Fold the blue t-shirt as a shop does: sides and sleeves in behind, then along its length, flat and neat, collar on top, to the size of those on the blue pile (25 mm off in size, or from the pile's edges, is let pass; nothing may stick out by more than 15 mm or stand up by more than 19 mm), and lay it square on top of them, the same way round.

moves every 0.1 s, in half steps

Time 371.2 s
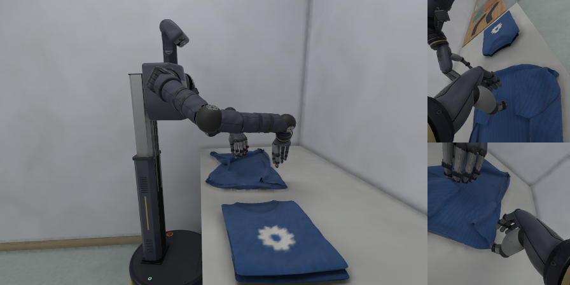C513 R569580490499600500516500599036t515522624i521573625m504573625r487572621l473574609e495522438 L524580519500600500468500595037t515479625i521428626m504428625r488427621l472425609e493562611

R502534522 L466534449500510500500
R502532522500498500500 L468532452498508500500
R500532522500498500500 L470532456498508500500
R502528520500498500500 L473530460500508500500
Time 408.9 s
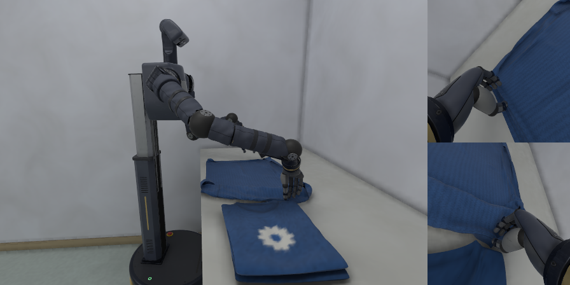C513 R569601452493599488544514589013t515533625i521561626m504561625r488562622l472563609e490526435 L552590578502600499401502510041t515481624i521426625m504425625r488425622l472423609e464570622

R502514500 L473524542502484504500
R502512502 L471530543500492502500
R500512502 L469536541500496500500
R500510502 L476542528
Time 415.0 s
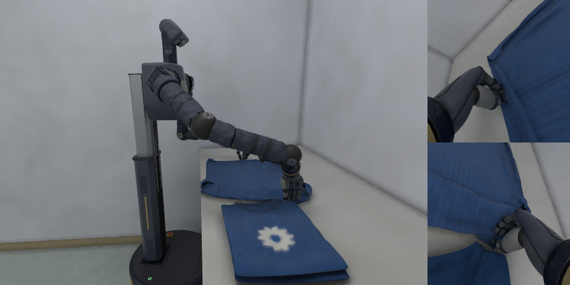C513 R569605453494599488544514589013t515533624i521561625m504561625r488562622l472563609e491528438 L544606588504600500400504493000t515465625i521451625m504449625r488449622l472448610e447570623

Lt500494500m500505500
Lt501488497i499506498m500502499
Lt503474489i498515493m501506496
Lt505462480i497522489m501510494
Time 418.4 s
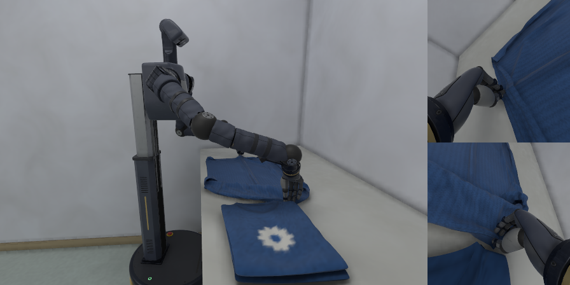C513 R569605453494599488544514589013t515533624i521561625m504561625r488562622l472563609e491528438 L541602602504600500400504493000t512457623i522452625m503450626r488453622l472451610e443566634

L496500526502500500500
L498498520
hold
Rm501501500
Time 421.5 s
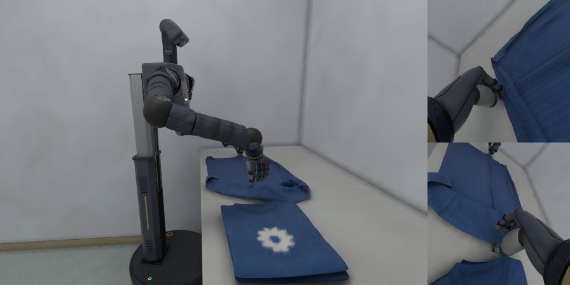C513 R538587458500600500542500591032t515523624i521570626m504570625r488570622l473573609e458513416 L541602606504600501400504493000t512457623i522452625m503450626r488453622l472451610e441565637

R471512539t501508499i500495499m500498500
R471518539502500500500t500502500i499500500m500499500
R475524536502500500500t500506499i500497499m500498500
R477528532504500500500t499498500i500502500m500500501
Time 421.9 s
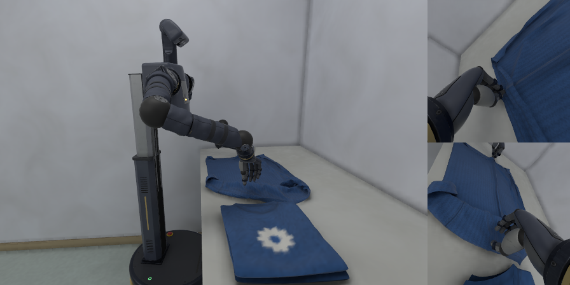C513 R531591468501600502542498591025t516527624i521567625m504568625r488569622l473571609e456514416 L541602606504600501400504493000t512457623i522452625m503450626r488453622l472451610e441565637

R482532526m500501500
R488534521t500497501
R491536517t500499501e506512505
R493540513
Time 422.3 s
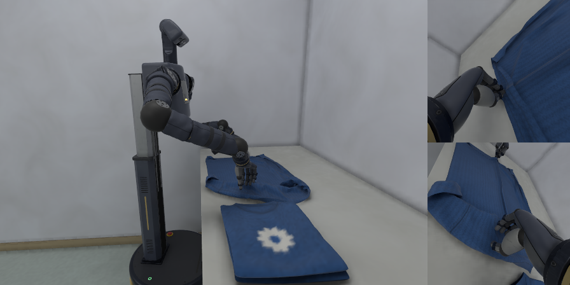C513 R528598473501600503542497591028t515525624i521568625m504569625r488569622l473571609e457517417 L541602606504600501400504493000t512457623i522452625m503450626r488453622l472451610e441565637

R497538508500500498500
R497536506m500499500
R498524502
R500510500
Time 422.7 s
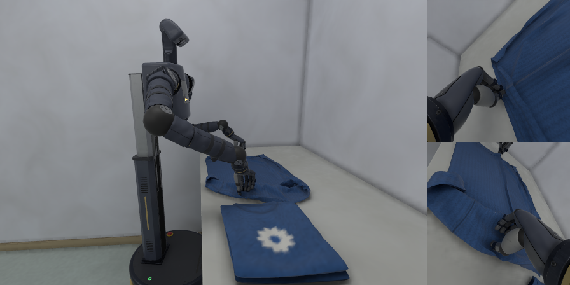C513 R527605474501600503542497591028t515526625i521568625m504568625r488569622l473571609e458520418 L541602606504600501400504493000t512457623i522452625m503450626r488453622l472451610e441565637

hold
hold
Rt500505500i500496500m500495500r500494500l500495500
hold
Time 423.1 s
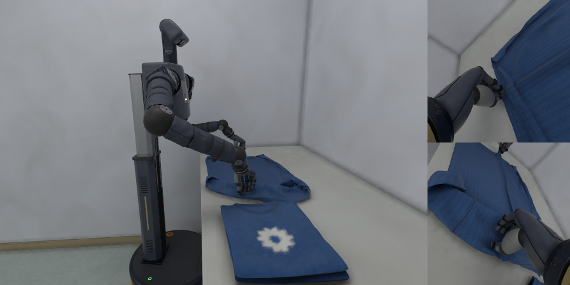C513 R528605474502600503542497591024t515527625i521566625m504565625r488566622l473568609e458520418 L541602606504600501400504493000t512457623i522452625m503450626r488453622l472451610e441565637

Rt500505500i500496500m500495500r500494500l500495500
Rt500505500i500496500m500495500r500494500l500495500
Rt500505500i500496500m500495500r500494500l500495500
Rt500505500i500496500m500495500r500494500l500495500
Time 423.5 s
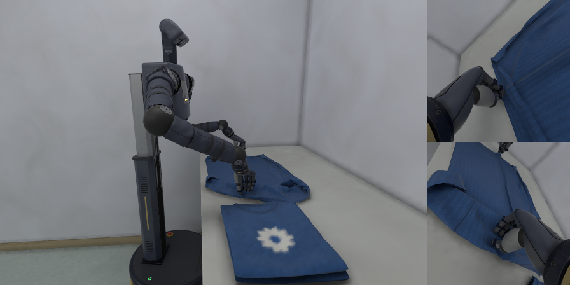C513 R528605474502600503542497591013t515532625i521561625m504559625r488558622l473562609e458520418 L541602606504600501400504493000t512457623i522452625m503450626r488453622l472451610e441565637

Rt500506500i500495500m500495500r500494499l500494500
Rt500506500i500495500m500495500r500494499l500494500
Rt500506500i500495500m500495500r500494500l500494500
Rt500508499i500494500m500494500l500494500
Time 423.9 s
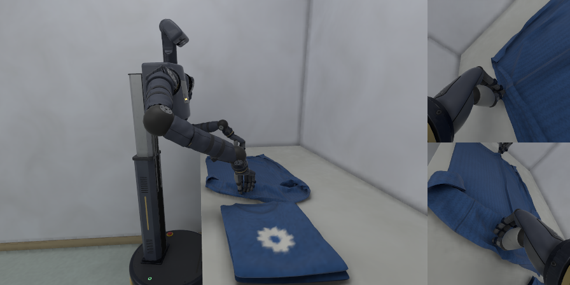C513 R528605474502600503542497591005t515536626i521557626m504554626r488551622l472554610e458520418 L541602606504600501400504493000t512457623i522452625m503450626r488453622l472451610e441565637

Rt500503499i500493500m500494500r500495500l500494500
Ri500492499m500494499
Rt500505499i500492498m500496499
R498506500t502521494i499490496m500495497
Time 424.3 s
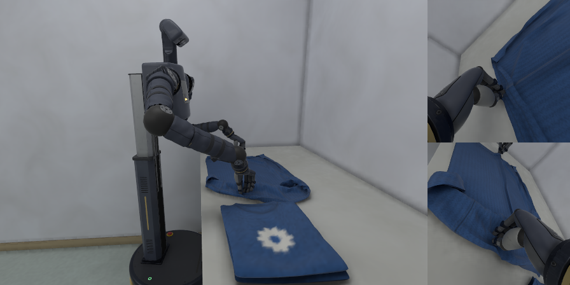C513 R528605474502600503542497591001t515535626i522552626m504550626r487547622l472549610e458520418 L541602606504600501400504493000t512457623i522452625m503450626r488453622l472451610e441565637

Rt504535486i498484493m501492495
Rt506544477i497478489m501488493
hold
hold
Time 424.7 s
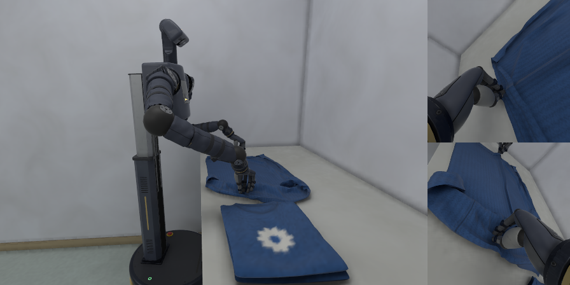C513 R528605474502600503542497591000t517538626i522553626m509552627r487547622l472549610e458520418 L541602606504600501400504493000t512457623i522452625m503450626r488453622l472451610e441565637

hold
hold
R498504500
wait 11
R498494498
R498482496
R500472496
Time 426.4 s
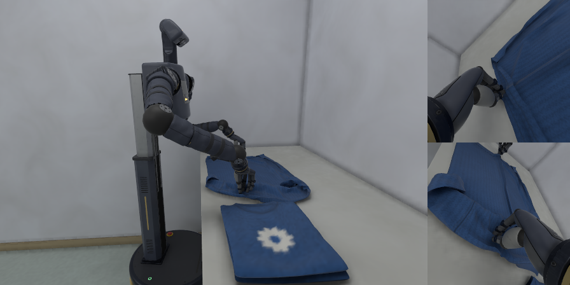C513 R527603474502600503542497591000t516538625i521552626m509552627r488547622l472549610e457519418 L541602606504600501400504493000t512457623i522452625m503450626r488453622l472451610e441565637

R501464494
R501458494
R500456494
R500456494
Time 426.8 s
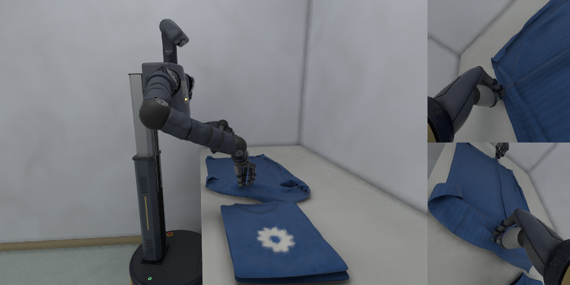C513 R528596473502600503542497591000t516538626i521552626m509552627r488547622l472549610e455514416 L541602606504600501400504493000t512457623i522452625m503450626r488453622l472451610e441565637

R501458492
R503460494
R501462494
R502468496
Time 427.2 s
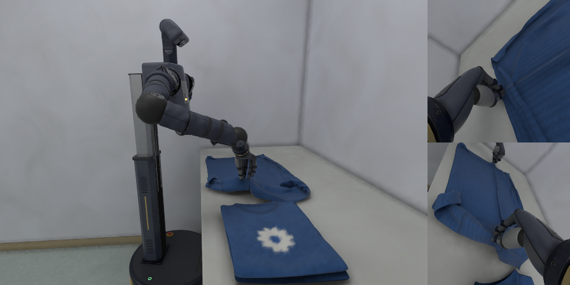C513 R528586471502600503542497591000t516538626i521552626m509552627r488547622l472549610e454510414 L541602606504600501400504493000t512457623i522452625m503450626r488453622l472451610e441565637

R502476496
R502486498
hold
R500500500
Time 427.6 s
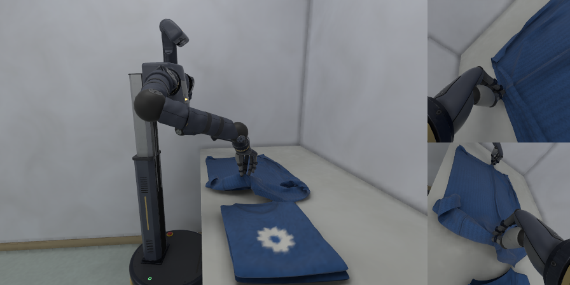C513 R528583470502600503542497591000t516538626i521552626m509552627r488547622l472549610e453509414 L541602606504600501400504493000t512457623i522452625m503450626r488453622l472451610e441565637

hold
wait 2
R500500496494498502500
R501500492486496505500
R501500488481496508500
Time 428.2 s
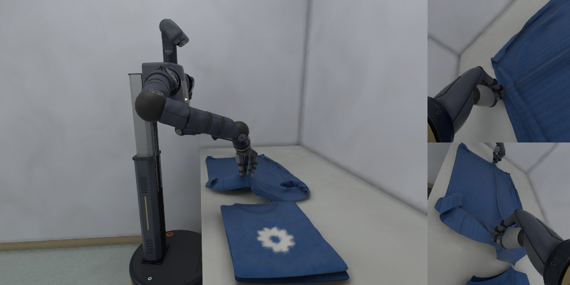C513 R528583469500600498541502591000t516538626i521552626m509552627r488547622l472549610e454509414 L541602606504600501400504493000t512457623i522452625m503450626r488453622l472451610e441565637

R501500486479496510500
R501498484477496510500
R503498484475496510500
R503500484473496510500
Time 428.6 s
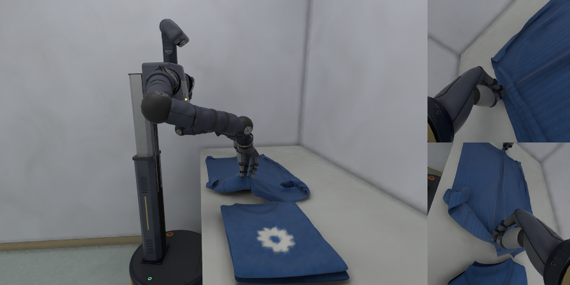C513 R528583466494598484538517591000t516538626i521552626m509552627r488547622l472549610e458510415 L541602606504600501400504493000t512457623i522452625m503450626r488453622l472451610e441565637

R503502484475496510500
R503500486481496508500
R501500490485498507500
R500500494490498505500
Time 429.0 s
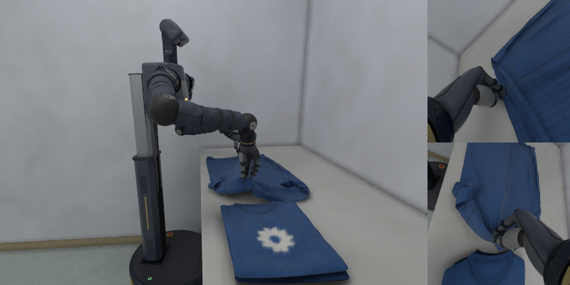C513 R528583462487593467533536587000t516538626i521552626m509552627r488547622l472549610e463512417 L541602606504600501400504493000t512457623i522452625m503450626r488453622l472451610e441565637

hold
hold
hold
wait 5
R498506502492500503500 L499500506
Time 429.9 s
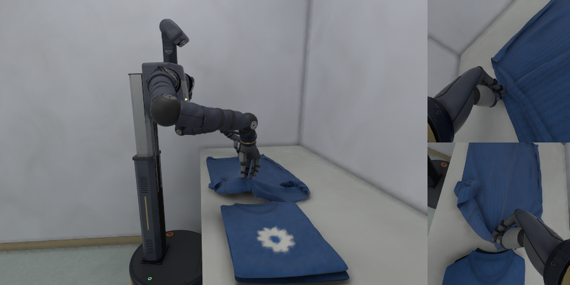C513 R528583461487593465532537587000t517538626i521552626m509552627r488547622l472549610e464513417 L541602606504600501400504493000t512457623i522452625m503450626r488453622l472451610e441565637

R500514504486498503500 L499500512
R500518506484496505500 L499500516
R500518506484496505500e527510512 L499500518500498500500
R500520506482498505500 L498500520
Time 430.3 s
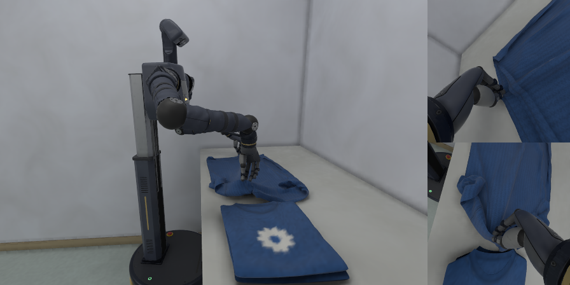C513 R528586462484588455529548583000t517538626i521552626m509552627r488547622l472549610e468515419 L541602609504600501400504493000t512457623i522452625m503450626r488453622l472451610e441564639

R501522508484498505500 L498500520
R499526516490498503500 L498500522500498500500
R498528524 L498500524
R497532534 L498500524500498500500
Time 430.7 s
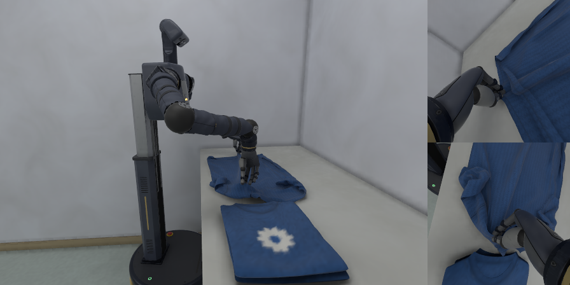C513 R528592465483584448527554579000t517538626i521552626m509552627r488547622l472549610e473519422 L540602614504600501400504492000t512457623i522452625m503450626r488453622l472451610e439562642

R495534541 L500500522
R496532543502500500500 L500500520
R497528542504500498500 L499500518500498500500
R497526542506500498500 L497500516
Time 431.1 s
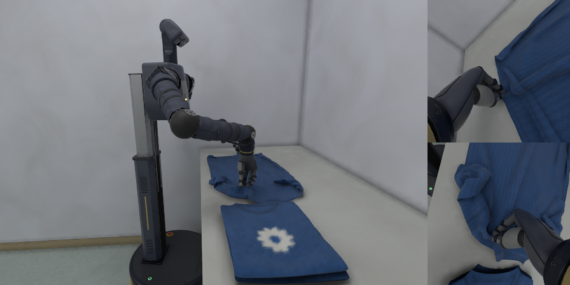C513 R528598474483585449527553580000t517538626i521552626m509552627r488547622l472549610e476525426 L540602618503600501400504491000t512457623i522452625m503450626r488453622l472451610e439561644

R495522539508500497500 L497500512
R498512524
L500500502
hold
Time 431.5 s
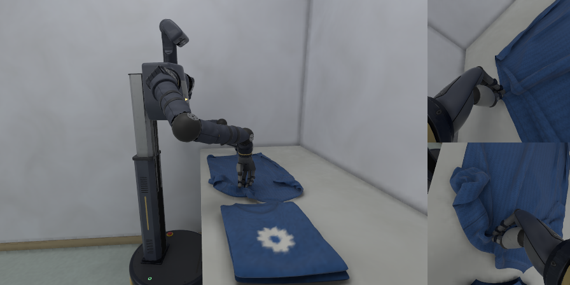C513 R527602479484586452528550582000t517538626i521552626m509552627r488547622l472549610e477527428 L540602620504600501401504491000t512457623i522452625m503450626r488453622l472451610e438560645

hold
hold
hold
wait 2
R501498494504500500500
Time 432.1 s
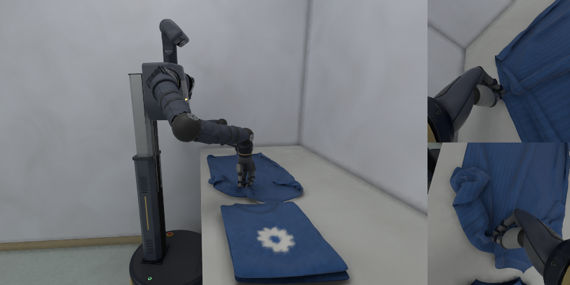C513 R527602479484586452528550582000t517538626i521552626m509552627r488547622l472549610e477527428 L540602620503600501401504490000t512457623i522452625m503450626r488453622l472451610e438560645

R503496488510500497500
R502494480512500495500
R504494478514500495500
R506492475516500495500
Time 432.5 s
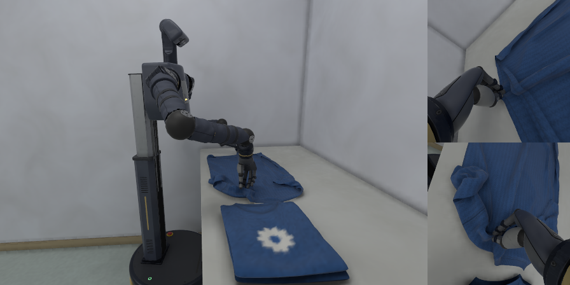C513 R528601475487591461529541586000t517538626i521552626m509552627r488547622l472549610e473525425 L540602620504600501401504490000t512457623i522452625m503450626r488453622l472451610e438560645

R506492475518500495500
R506492475516500495500
R506494475514500497500
R504494480514500497500
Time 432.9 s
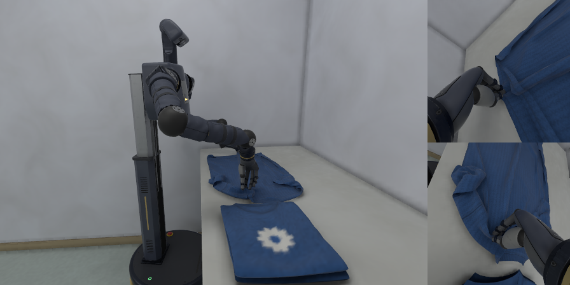C513 R530599471490595472530530590000t517538626i521552626m509552627r488547622l472549610e467521421 L540602620504600501401504490000t512457623i522452625m503450626r488453622l472451610e438560645

R503494484512500497500
R501498490506500498500
hold
hold
hold
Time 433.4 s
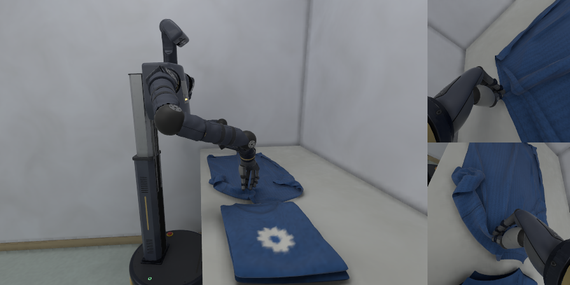C513 R530599469492597476531526592000t517538626i521552626m509552627r488547622l472549610e465520420 L540602620503600501401504490000t512457623i522452625m503450626r488453622l472451610e438560645

hold
hold
R500504502506500498500 L500502500
R498510502510502495500 L502506500
R496516502514504495500 L502508498
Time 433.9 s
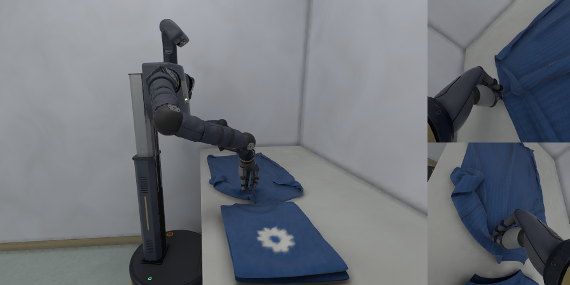C513 R530600470493598479532522592000t517538626i521552626m509552627r488547622l472549610e464520420 L540603620504600501401504490000t512457623i522452625m503450626r488453622l472451610e438560645

R494518504518504495500 L502508498
R496516504518504495500 L502508500
R496512502514502495500 L502508500
R498508502
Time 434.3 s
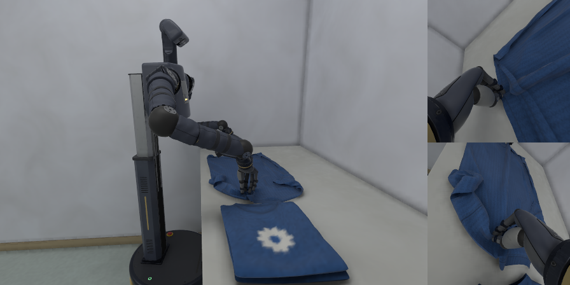C513 R529603471497600491535509593000t517538626i521552626m509552627r488547622l472549610e461521419 L540605620503600501401503490000t512457623i522452625m503450626r488453622l472451610e439561644

hold
hold
hold
Rt504541478m496487493r500501500 Lt507468482
Rt502529486i499489495m496493495r499506501l499505500 Lt506479489i498511494m501503496r499494500l499495501
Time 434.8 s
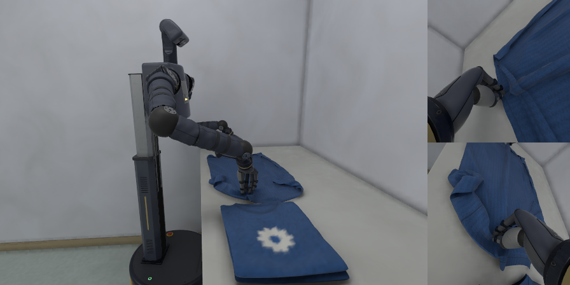C513 R529604471497600491535509593000t516539625i521552626m505552626r488547622l472549610e461521419 L540605620504600501401504490000t512457623i522452625m503450626r488453622l472450610e439561644

Rt500505496i500504499m498506498r499514501l498513501 Lt503503499i499490501m501488500r499485501l498484501
R500498500t499487499i500516499m499517499r500517500l500519500 Lt502521501i499481501m501476501r500477500l499477500
Rt499483500i499517500m499514500r500516500 Lt502524502i497478500m501482500r500483500l501484499
Rt499483501i499513500m499512501r501511499l501507499 Lt501519502i498483499m500489499r501491499
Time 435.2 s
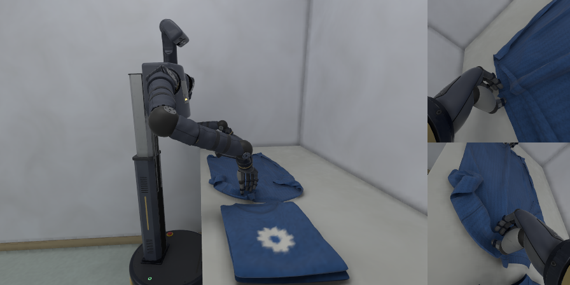C513 R529603471497600491535509593020t516530624i521565625m504565625r487564622l472567610e461521419 L540605620503600501401504490025t515472624i522435626m504430626r487432622l471429610e439561644

Rt499494500i500504500m500505500l501505499 Lt500507501i499492500r501495499l501496499
Rt500499500m500502500 Lt500501500i500498500m500499500
Lr500498500
L500498500
hold
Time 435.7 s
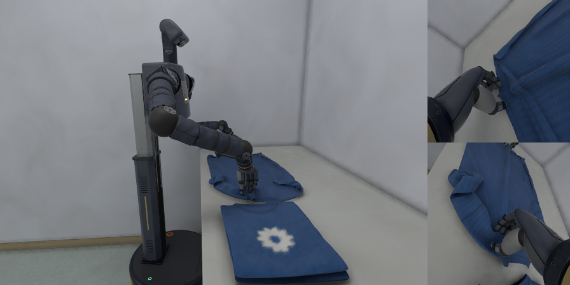C513 R529603471497600491535509593031t515524624i521570625m504569625r488570621l473572609e461521419 L540604620503600501401504490037t515479624i521427625m504427625r488427621l472426609e439561644

hold
hold
L500498500
R500498500
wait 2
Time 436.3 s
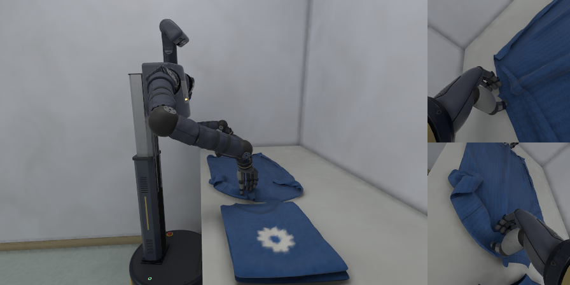C513 R529603471497600491535509593031t515524624i521570625m504569625r488570621l473572609e461521419 L540604620504600501401504490037t515479624i521427625m504427625r488427622l472426609e439561644

hold
R500494500 L500482496
R500490500 L500466494500502500500
R500488500 L499458492500504500500
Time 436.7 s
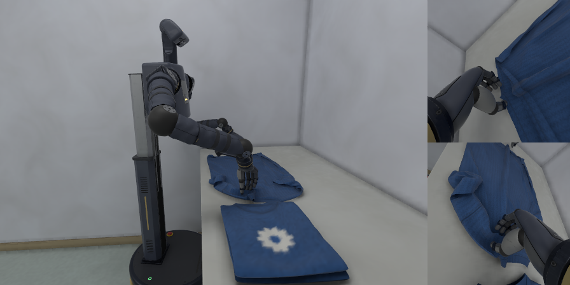C513 R529602471497600491534509593031t515524624i521570625m504569625r488570621l473572609e461520419 L540599619504600501400504491037t515479624i521427625m504427625r488427622l472426609e439561645

R500488502 L501458488500504500500
R500486500 L501462486500506500500
R502486500 L501470484500508500500e513494515
R502484500 L500478478500514500500
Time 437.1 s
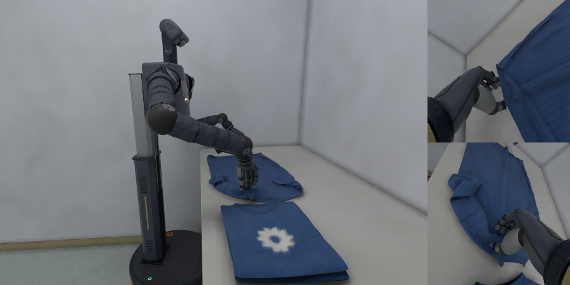C513 R529599471497600491535509593031t515524624i521570625m504569625r488570621l473572609e460519419 L541593616504600501400504495037t515479624i521427625m504427625r488427622l472426609e442560647

R502484500 L500482472498518498500
R502484500 L499482466498520498500
R502484500 L499482460500520498500
R504484500 L498482450500522500500
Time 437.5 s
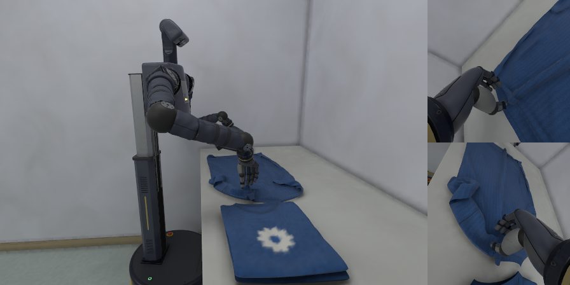C513 R530595471497600491535509593031t515524624i521570625m504569625r488570621l473572609e460518418 L540588607505600500401505512037t515479624i521427625m504427625r488427622l472426609e445559649

R504486500 L495484444500522500500
R504488500 L495484440498522498500
R504490498 L495484434498524498500
R504494498 L492486426498526498500
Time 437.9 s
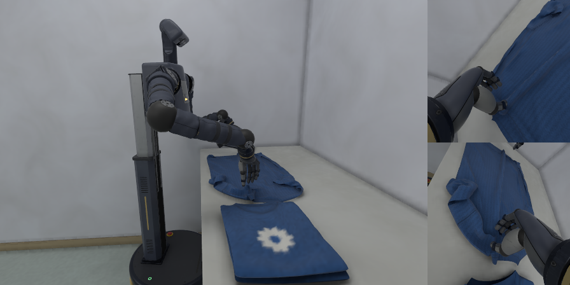C513 R531593471497600491535509593031t515524624i521570625m504569625r488570621l473572609e460517418 L539585594506600498404506529037t515479624i521427625m504427625r488427622l472426609e450560648

R506498500 L492488422500526498500
R506500500 L491488418500526498500
R508500497 L491490416498526498500
R508500497 L489492415498528498500
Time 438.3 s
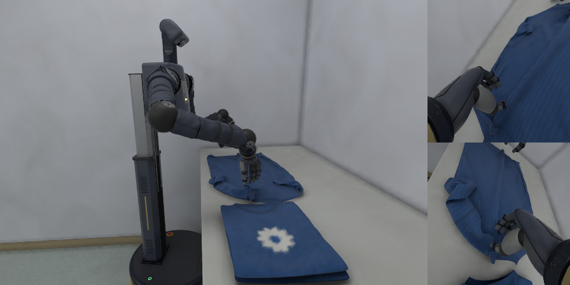C513 R532593470497600491535509593031t515524624i521570625m504569625r488570621l473572609e461517418 L537583578507600497411507545037t515479624i521427625m504427625r488427622l472426609e457563642

R508500497 L487494415498528498500
R510500497498500500500 L487494415498528500500
R512500497 L487496417500528500500
R514500497 L487498421500526498500
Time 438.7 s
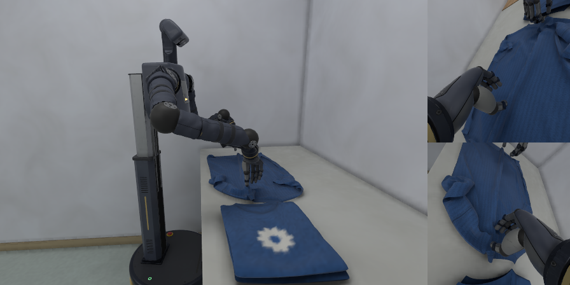C513 R535593470497599491534510593031t515524624i521570625m504569625r488570621l473572609e463518419 L534582557507600495424508565037t515479624i521427625m504427625r488427622l472426609e466566634

R514498495498502500500 L486500425498524498500
R514498495 L484500425498522500500
R514500495 L484500427498522500500
R516500495 L482500427500522500500
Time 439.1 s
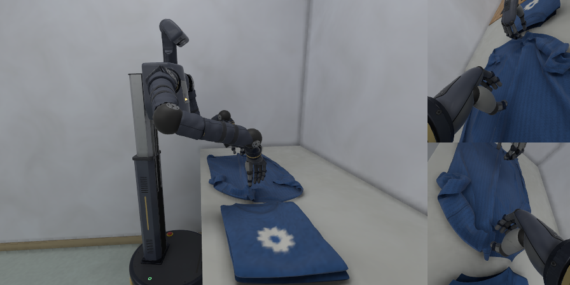C513 R537593468497599490535511593031t515524624i521570625m504569625r488570621l473572609e464519419 L531582543506600494434509575037t515479624i521427625m504427625r488427622l472426609e472568625

R518500495498500502500 L480500427500522500500
R517500493 L480498427498520500500
R517500493 L478500430498520500500e546492474
R517498493e514498503 L476500432500520500500e565482487
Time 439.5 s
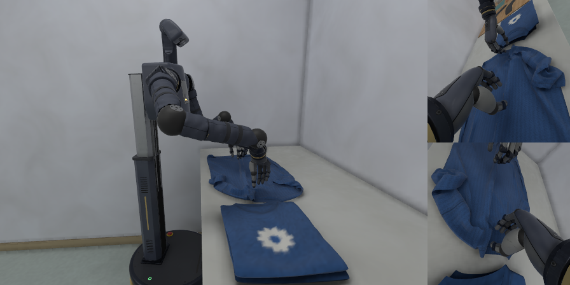C513 R541593467496599489535512593031t515524624i521570625m504569625r488570621l473572609e467521421 L526582525505600493449509585037t515479624i521427625m504427625r488427622l472426609e479568617

R518500495 L479502436500520500500e554482479
R520500494498500500500 L479502436498520500500e531490465
R518500495 L477502436498518500500
R515498493 L477502440500518500500
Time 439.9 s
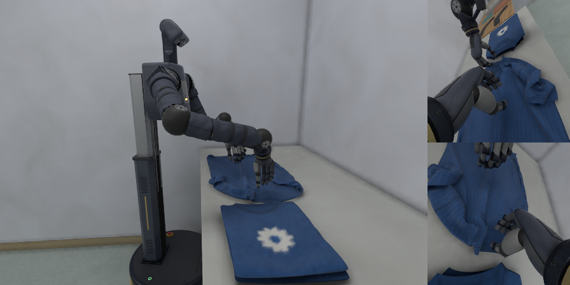C513 R545593465495599488535513593031t515524624i521570625m504569625r488570621l473572609e470521422 L521582513504600492460509591037t515479624i521427625m504427625r488427622l472426609e487565610

R515498493 L477502442500516500500
R517500493 L479502446498516500500
R518500495498500500500 L478504448498516500500
R516500495 L480502451500514500500
